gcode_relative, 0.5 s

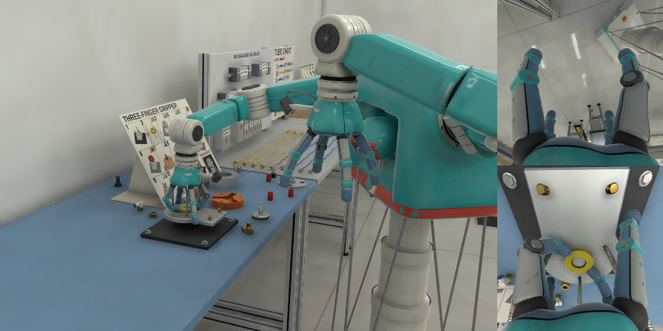R 535 -189 52, 0 1 -100, 97 24 1, 35, tips 0 -25 111, 80 0 121, 0 23 111, -76 0 122. L 338 366 305, 0 0 -100, 0 -100 0, 126, tips 0 73 123, 73 0 123, 0 -73 123, -73 0 123. Base. Camera 597 1111 536, -16 -95 -26, -99 16 3

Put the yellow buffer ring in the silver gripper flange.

T1 G91 G1 X0.0 Y0.0 Z0.0 A0.0 B0.0 C0.0 S39.8
T1 M100 (thumb) 0.0 -8.7 3.2
T1 M100 (index) -2.5 0.0 2.9
T1 M100 (middle) 0.0 11.4 4.3
